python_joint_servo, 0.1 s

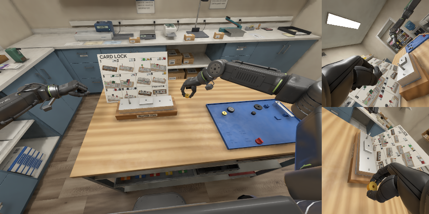R joints 94 52 -99 90 107 -49 -25, 574 -189 141, -1 0 -100, 54 84 -1, 19, tips 14 23 105, 20 54 106, 6 54 105, -9 36 47, -18 35 43. L joints 78 59 -92 56 -4 68 76, 598 320 171, 29 -62 -73, -24 69 -68, 0, tips 29 -54 85, 17 -35 54, 4 -34 54, -8 -32 49, -19 -32 46. Torso joints 783. Base. Head -5 48. Camera 133 -6 552, 66 -6 -75, -9 -100 0
right.servo_j([1.635, 0.899, -1.736, 1.569, 1.873, -0.860, -0.442])
right.gripper.move(0.019)
right.move_thumb(0.014, 0.023, 0.105)
right.move_index(0.020, 0.054, 0.106)
right.move_middle(0.006, 0.054, 0.105)
right.move_ring(-0.009, 0.036, 0.047)
right.move_little(-0.018, 0.035, 0.043)
left.servo_j([1.363, 1.027, -1.609, 0.983, -0.064, 1.193, 1.325])
left.gripper.move(0.000)
left.move_thumb(0.029, -0.054, 0.085)
left.move_index(0.017, -0.035, 0.054)
left.move_middle(0.004, -0.034, 0.054)
left.move_ring(-0.008, -0.032, 0.049)
left.move_little(-0.019, -0.032, 0.046)
torso.move(0.783)
base.move(0.000, 0.000, 0.000)
head.move(-0.086, 0.838)

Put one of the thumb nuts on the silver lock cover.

right.servo_j([1.582, 0.762, -1.664, 1.408, 1.989, -0.956, -0.696])
right.gripper.move(0.004)
right.move_thumb(0.015, 0.037, 0.101)
right.move_index(0.018, 0.045, 0.103)
right.move_middle(0.005, 0.048, 0.103)
left.servo_j([1.363, 1.028, -1.609, 0.983, -0.064, 1.194, 1.324])
left.move_thumb(0.029, -0.055, 0.085)
left.move_index(0.017, -0.035, 0.053)
left.move_ring(-0.008, -0.032, 0.050)
left.move_little(-0.018, -0.031, 0.046)
